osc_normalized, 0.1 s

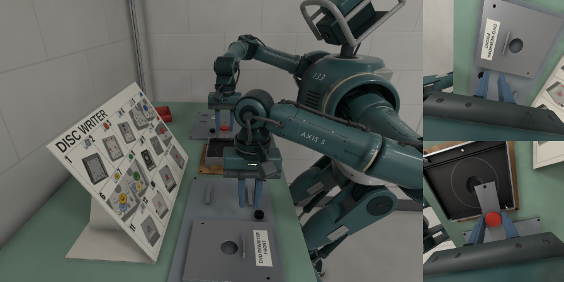R 417 69 79, 1 1 -100, 100 1 1, 35. L 347 462 80, -1 0 -100, 100 1 -1, 20. Base. Camera 385 914 448, 8 -89 -45, -100 -9 -1

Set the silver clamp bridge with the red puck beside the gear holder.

[0.053, -0.135, -0.009, 0.000, 0.000, 0.000, 0.52, -0.024, -0.144, 0.007, 0.000, 0.000, 0.000, 0.63, 0.000, 0.000, 0.000]
